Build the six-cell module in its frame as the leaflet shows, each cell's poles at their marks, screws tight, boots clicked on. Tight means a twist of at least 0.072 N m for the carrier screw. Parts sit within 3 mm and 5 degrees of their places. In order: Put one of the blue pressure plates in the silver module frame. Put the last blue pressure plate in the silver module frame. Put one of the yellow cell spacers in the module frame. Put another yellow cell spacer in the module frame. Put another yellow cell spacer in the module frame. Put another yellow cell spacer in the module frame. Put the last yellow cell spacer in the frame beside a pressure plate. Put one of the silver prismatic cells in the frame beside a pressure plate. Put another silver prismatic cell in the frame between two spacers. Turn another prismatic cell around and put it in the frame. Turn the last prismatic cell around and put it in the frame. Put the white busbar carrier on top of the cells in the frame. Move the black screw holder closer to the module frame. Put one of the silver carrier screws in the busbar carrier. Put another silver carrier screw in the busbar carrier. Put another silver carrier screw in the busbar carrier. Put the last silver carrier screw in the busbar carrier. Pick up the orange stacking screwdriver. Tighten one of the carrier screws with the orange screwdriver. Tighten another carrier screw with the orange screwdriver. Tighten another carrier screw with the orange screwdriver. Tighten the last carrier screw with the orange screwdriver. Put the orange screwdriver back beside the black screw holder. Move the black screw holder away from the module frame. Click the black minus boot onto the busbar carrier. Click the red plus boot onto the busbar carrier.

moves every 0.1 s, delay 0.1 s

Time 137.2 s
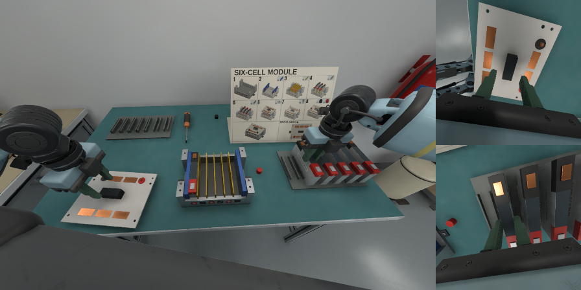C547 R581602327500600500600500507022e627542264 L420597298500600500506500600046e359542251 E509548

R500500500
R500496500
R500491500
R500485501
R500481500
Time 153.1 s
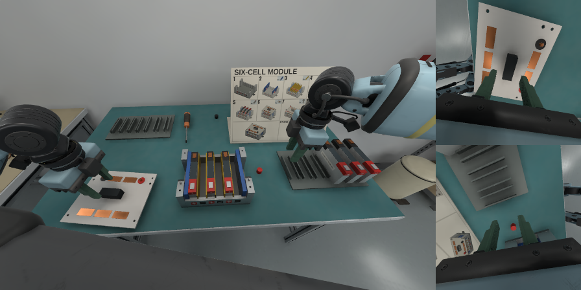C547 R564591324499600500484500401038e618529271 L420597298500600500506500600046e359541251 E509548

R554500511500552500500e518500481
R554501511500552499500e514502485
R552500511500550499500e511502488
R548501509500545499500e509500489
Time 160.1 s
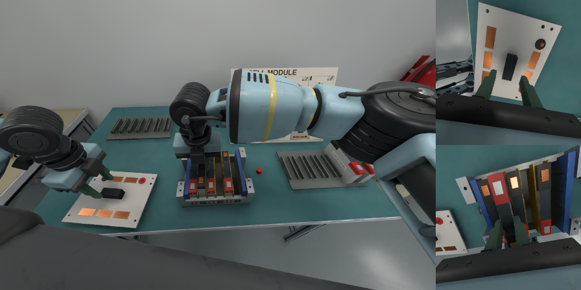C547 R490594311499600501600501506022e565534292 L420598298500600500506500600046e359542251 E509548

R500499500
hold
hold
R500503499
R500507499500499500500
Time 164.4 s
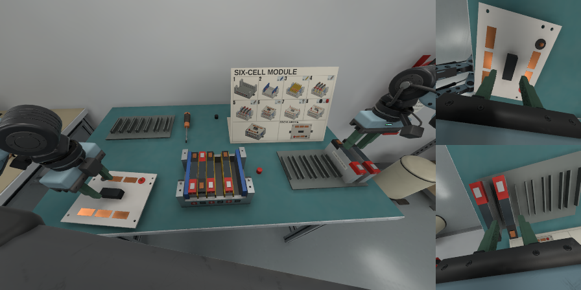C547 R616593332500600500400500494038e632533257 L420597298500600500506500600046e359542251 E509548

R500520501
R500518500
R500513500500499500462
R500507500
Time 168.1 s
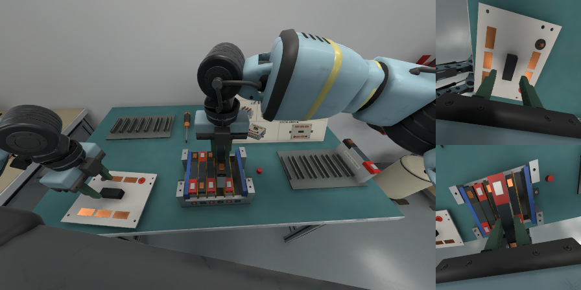C547 R503580312499600501600501505022e578528290 L420597298500600500506500600046e359542251 E509548

R501507500
hold
R500498500
hold
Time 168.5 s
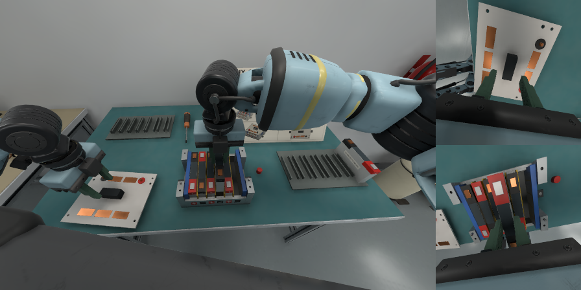C547 R503585312499600500600501506022e577530291 L420597298500600500506500600046e359542251 E509548

hold
R500500500501500501500
R500502500
R501503500501500500500
R500503500
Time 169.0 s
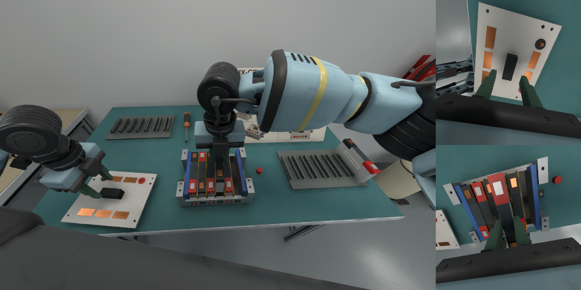C547 R503586312498600501600501506022e578531291 L420597298500600500506500600046e359542251 E509548

R500506499
R500509499
R500512500
R500512500
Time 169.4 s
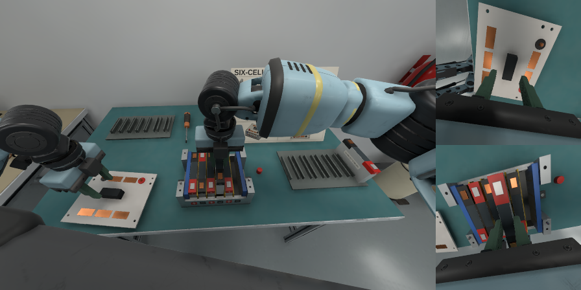C547 R503590312499600502600501506022e578532291 L420597298500600500506500600046e359542251 E509548

R500509500
R500505500
R500502500
hold
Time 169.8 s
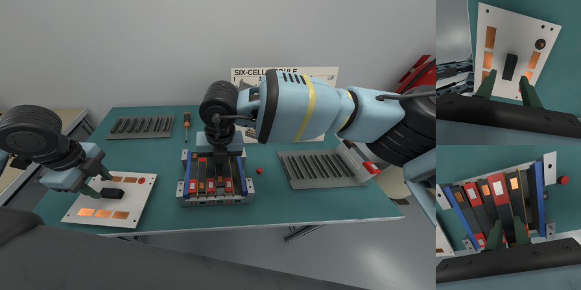C547 R503594312499600502600501506022e578535291 L420597298500600500506500600046e359542251 E509548

hold
R499502499
R499507499500500499500
R500510500
R500511500500500500510
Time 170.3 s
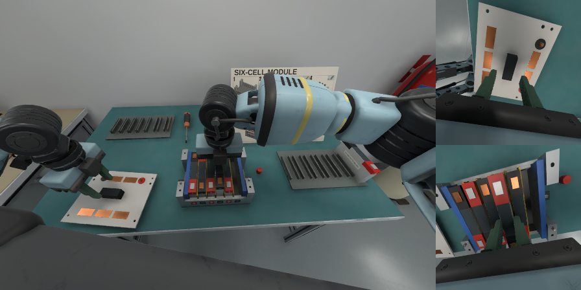C547 R502596312499600502600501506022e577536291 L420597298500600500506500600046e359542251 E509548

hold
hold
R500501500
R500500500
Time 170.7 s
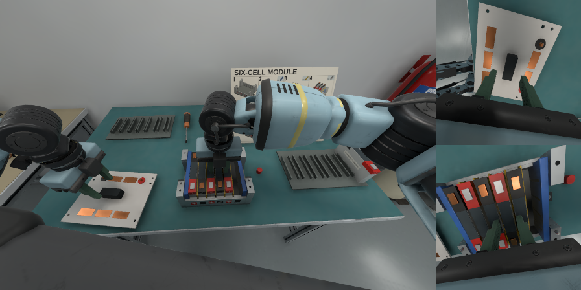C547 R502599312499600502600501506032e577538292 L420597298500600500506500600046e359542251 E509548

R500494500
R502487500500501500500
R509482501500506500500
R518482503499512500500
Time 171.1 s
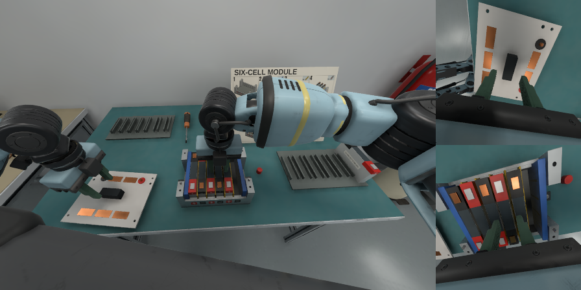C547 R503596312499600502600501506032e578536291 L420597298500600500506500600046e359542251 E509548

R532488506499523500500e528490492
R545496507500533500500e539494488
R555500509500539500500e545497484
R560501510500543500506e547499480
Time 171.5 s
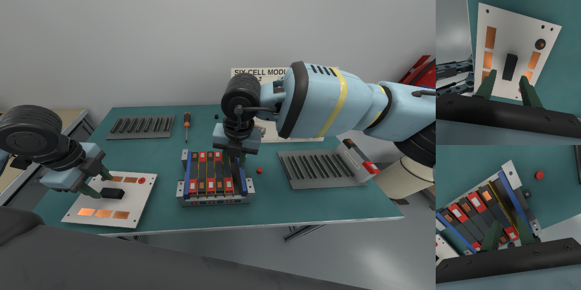C547 R516591314499600501596501473032e589533288 L420597298500600500506500600046e359542251 E509548

R561500510500544500500e545499477
R561500510500545500500e542499475
R561501510499545500500e537501475
R562500510499545500500e535501473
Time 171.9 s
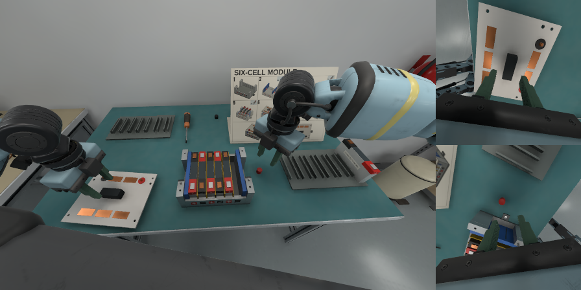C547 R543591319499600501558501419038e609532278 L420597298500600500506500600046e359542251 E509548

R562500510500545500500e531500473
R562501510500545500500
R561500510500545500500
R562501510500545499500
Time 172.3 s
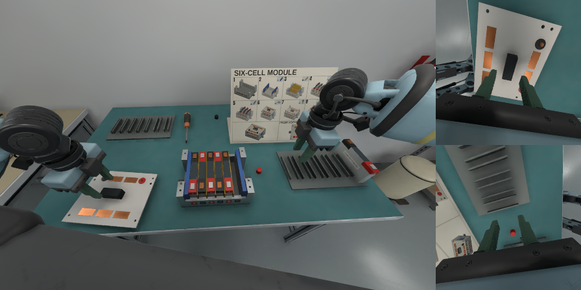C547 R570592324499600501493501400038e623534267 L420597298500600500506500600046e359542251 E509548

R561500510500544499500
R561501510499545500500
R561501510500545500500
R561501510500544499500e506499492
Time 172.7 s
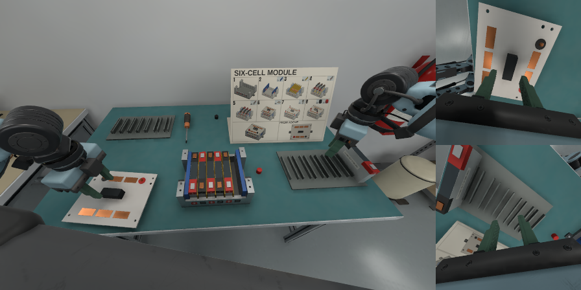C547 R598592329499600500431499428038e631535259 L420597298500600500506500600046e359542251 E509548

R555500509500539499500e503498496
R545499508500533500500e501500498
R532499506500524500500
R519500504500515499500
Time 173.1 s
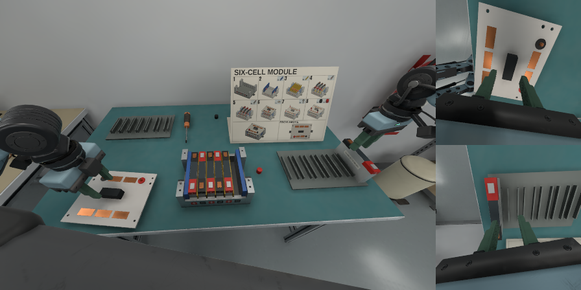C547 R622592332499600500402499480038e632535256 L420597298500600500506500600046e359542251 E509548

R508501502
hold
R500500500500500500500
hold
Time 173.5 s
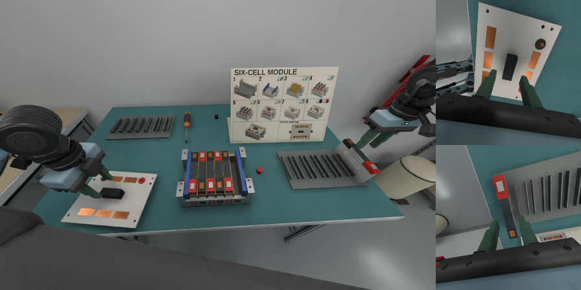C547 R627592333500600500400500494038e632535256 L420597298500600500506500600046e359542251 E509548

hold
R500505500
R500511500
R500517501
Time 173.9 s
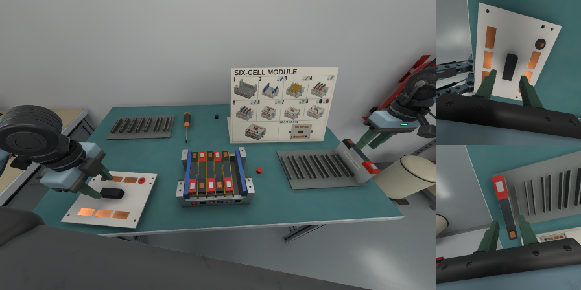C547 R627593333500600500400500494038e632536256 L420597298500600500506500600046e359542251 E509548

R501520501501500500500
R501519500
R501513500500500500462
R500507500
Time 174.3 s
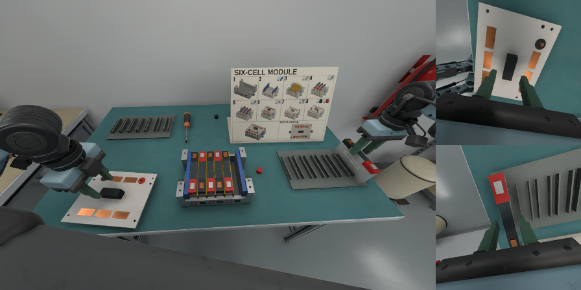C547 R627601333500600500400500494038e632539256 L420597298500600500506500600046e359542251 E509548

hold
hold
R500499500
R500495500
R500491500
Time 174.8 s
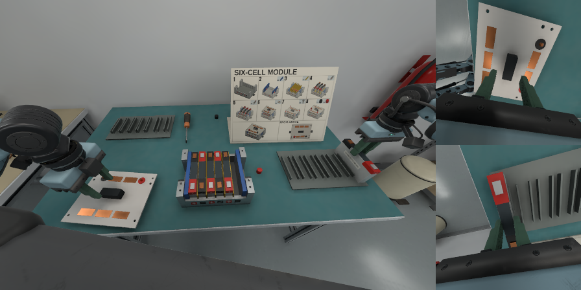C547 R627602333500600500400500494022e632539257 L420597298500600500506500600046e359542251 E509548

R499485500
R499481500
R499474500
R500469500
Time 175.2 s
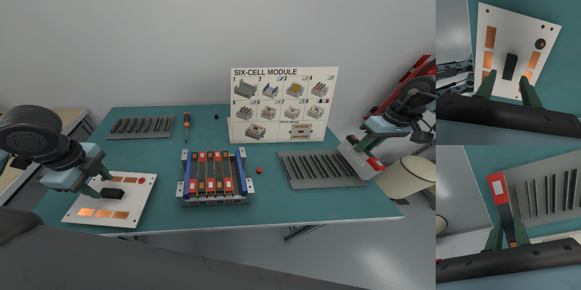C547 R627596333500600500400500494022e632538256 L420597298500600500506500600046e359542251 E509548

R499461500
R497458499500498500500
R490463498500492500500e498484498
R480473496500484500500e498486499
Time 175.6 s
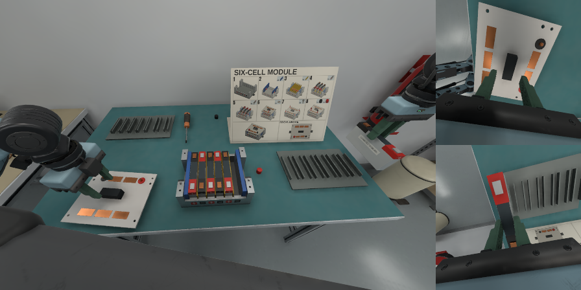C547 R626580333499600501400500491022e632532256 L420597298500600500506500600046e359542251 E509548

R466485493500472500500e499492499
R453493492500462500500e499496500
R446499490500457500500e497499504
R441499490500453500500e495498507
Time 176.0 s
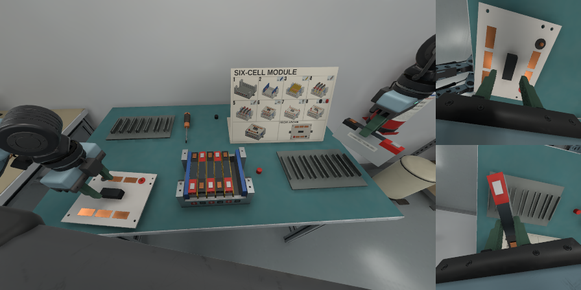C547 R610575330500600500415500447022e631528256 L420597298500600500506500600046e359542251 E509548

R439498489500451500500e491497511
R439498489500451500500e488498515
R440498490500452500500e485497518
R440499490500452500500e482497520
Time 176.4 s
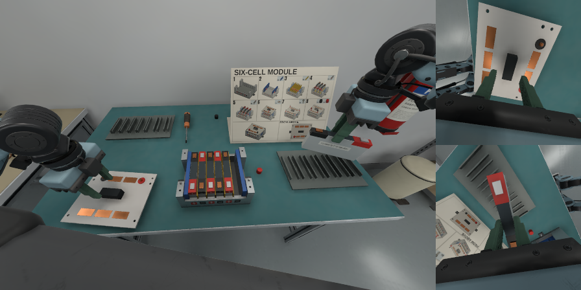C547 R583574325500600501474501403022e628527260 L420597298500600500506500600046e359541251 E509548

R440498489500451500500e479499522
R440499489500451500500e475498524
R440499490500451500500e471497525
R441498490500452500500e468497525
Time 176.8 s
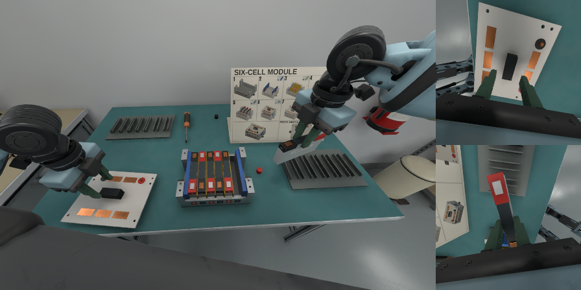C547 R553575320499600501555501417022e615526273 L420597298500600500506500600046e359542251 E509548

R439499489500452500500e463499526
R440499489500452500500e460500525
R445498491500455500500e461499521
R452499492501461500500e464500517
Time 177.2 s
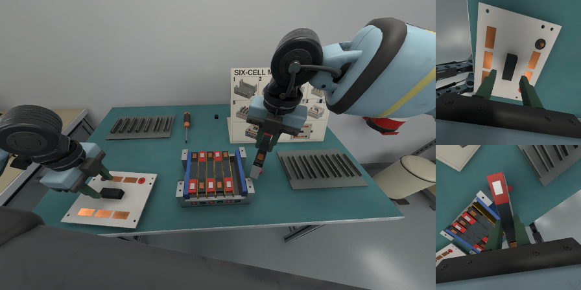C547 R527575315499600500597501475022e598526283 L420597298500600500506500600046e359542251 E509548

R465506494501472500500e474505512
R477513496500481500500e483508508
R490515498500491500500e493508504
R498512499e500506501
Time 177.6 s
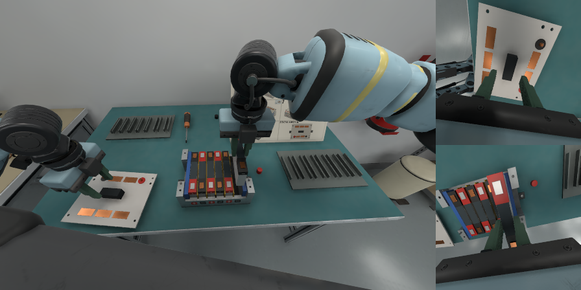C547 R516579313499600501600501506022e590528287 L420597298500600500506500600046e359542251 E509548

R500508499500500500500e502504500
R500501500
hold
hold
R500500500
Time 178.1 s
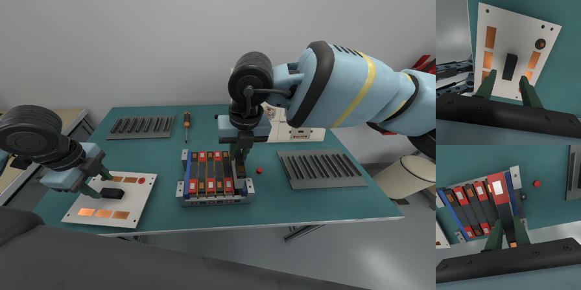C547 R516582313499600501600501506022e590530288 L420597298500600500506500600046e359542251 E509548

R500502499
R500503499
R500502500
R500505500
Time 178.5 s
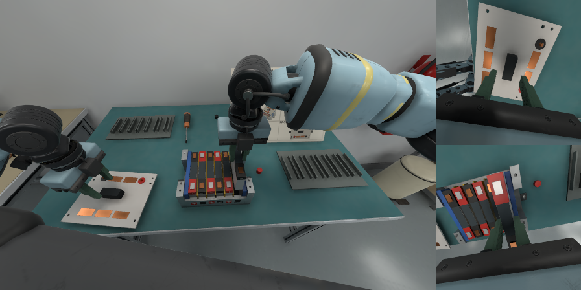C547 R516583313499600501600501506022e590531288 L420597298500600500506500600046e359542251 E509548

R500509500
R500512500
R500513500
R500513500
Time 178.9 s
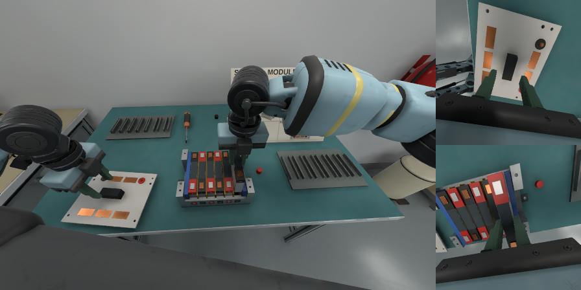C547 R516588313499600501600501506022e590533288 L420597298500600500506500600046e359542251 E509548

R500512500
R500509499
R500505500
hold
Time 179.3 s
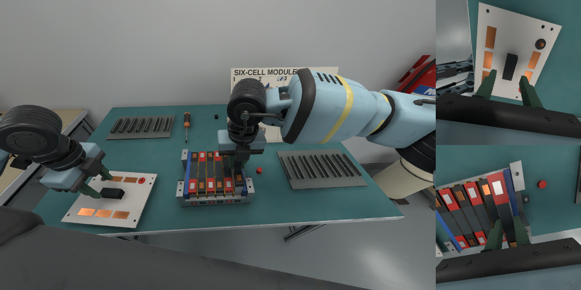C547 R516593313499600502600501506022e590536289 L420597298500600500506500600046e359542251 E509548

hold
hold
R500499502
R500496502499500500500
R500494502498500500500
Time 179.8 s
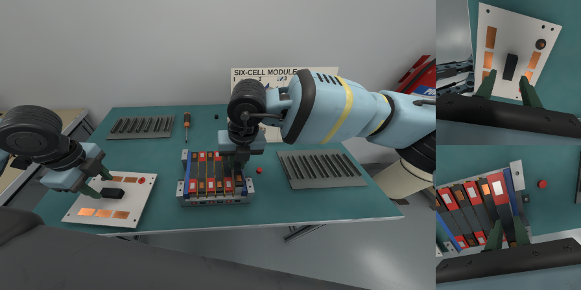C547 R516593312499600500600501506022e590536288 L420597298500600500506500600046e359542251 E509548

R500494501498500500500
R500495500498500500500
hold
hold
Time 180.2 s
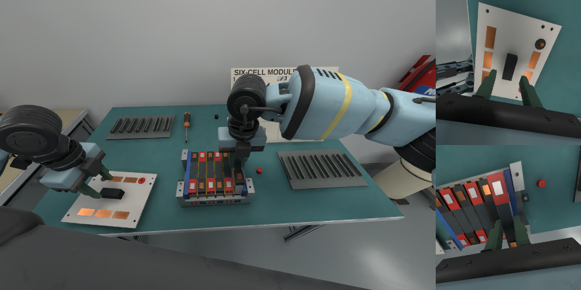C547 R516591313499600497600501506022e589536288 L420597298500600500506500600046e359542251 E509548

hold
R500499499501500500500
R500499498
R500501499501500499500
R500504500
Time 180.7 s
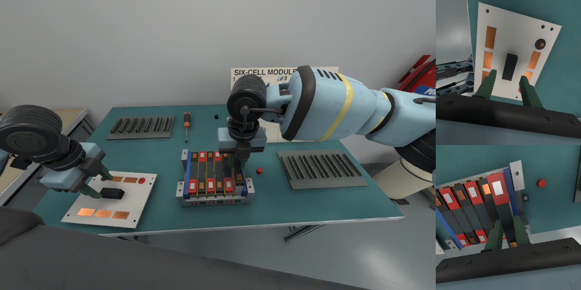C547 R516592312499600498600501506022e589536288 L420597298500600500506500600046e359542251 E509548

R500505500
R500504500
hold
hold
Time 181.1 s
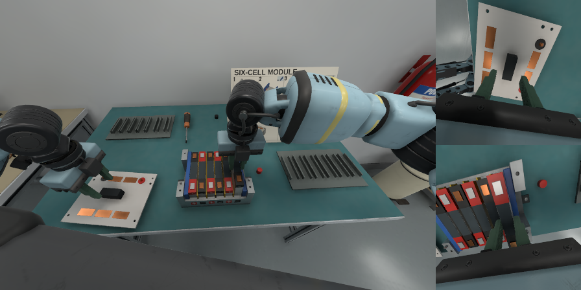C547 R516594312500600499600500506022e589537289 L420597298500600500506500600046e359542251 E509548

hold
R499503499500500501500 L500507500
R499508499 L499515500
R500511500 L499522500
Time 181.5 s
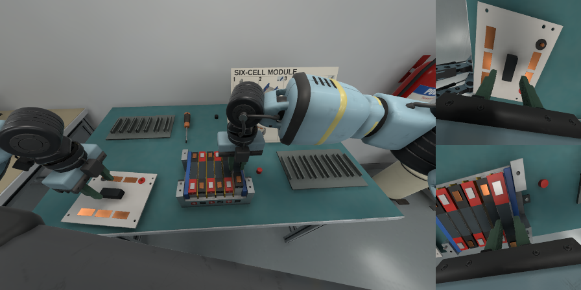C547 R516595312499600499600501506022e589538289 L420599298500600500506500600046e359542251 E509548

R500509500 L498526501
R500505500 L498523501
R500502500500500500510 L499517500500500501460
L499509500500500501460
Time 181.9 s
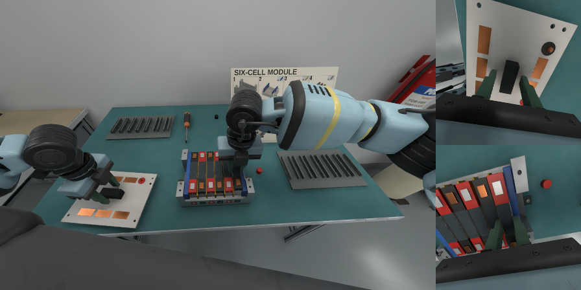C547 R516599312499600499600501506022e589540289 L419609299500600500506500600046e359543252 E509548

L500503500500500500460
hold
R500501500 L500499500
R500495500 L500494500
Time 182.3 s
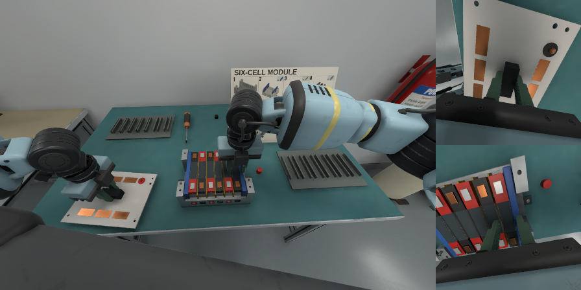C547 R516599312499600499600501506032e589540289 L419611299500600500506500600024e359543252 E509548

R502488499 L500486501
R509481498e509487496 L500472501
R519478497e516486493 L501461500
R533483496e529490487 L501459501
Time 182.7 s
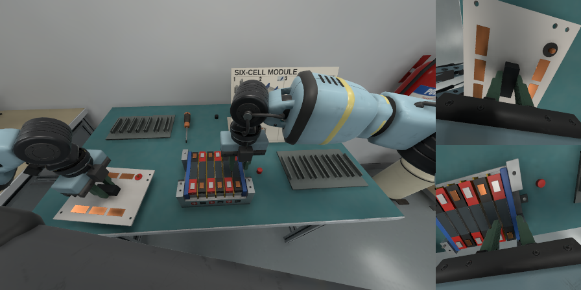C547 R519592312499600499600501506032e591537288 L419602299500600500506500600024e359543251 E509548

R547490495500500500540e541494480 L502463501500502500500
R556493494500500500540 L509475502500509500500
R561493492500500500540 L517486503500517500500
R563492492500500500527 L527494506500529500500
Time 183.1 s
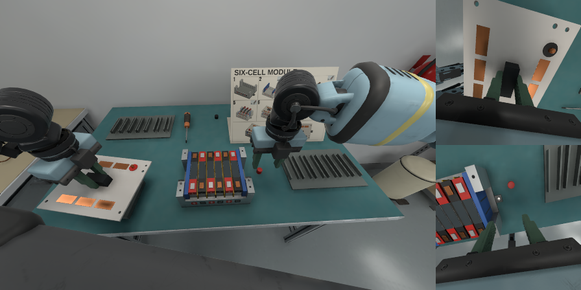C547 R540588310499600499600501506060e608534280 L422589299500600500516500599024e359540253 E509548

R563493492500500499500 L536498508500539500500
R563493493e538499459 L543499508500545500500e524471541
R562493493e534498458 L546499509500548499500e530467543
R556493493 L546498509500550499500
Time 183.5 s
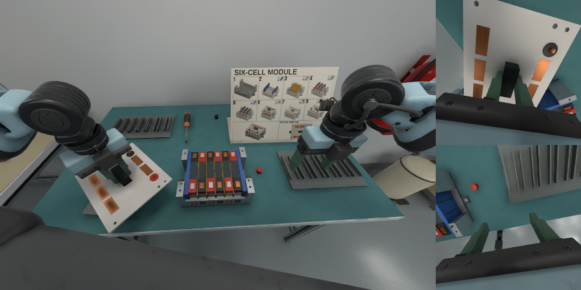C547 R568584307499600500600501506080e628534262 L439588302499600500570500571024e367532268 E509548

R547494494 L547500508499550499500
R534496496 L547499510500550499500
R520498498 L547499510500550499500e540491535
R509499499 L547499509500551499500e544492532
